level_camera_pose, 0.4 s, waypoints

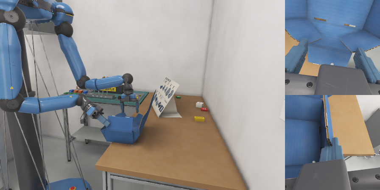R -180 400 879, 78 49 -38, -17 -42 -89, 2. L -73 408 1121, 9 100 -1, -98 9 19, 93. Base. Camera 507, 1 25 97, 100 -3 0
R455600470578549462483458411002 L482602530509600499402509519093 B500500500

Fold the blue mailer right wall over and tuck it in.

R455601470578551462484458411000 L485604530515599498403515518093
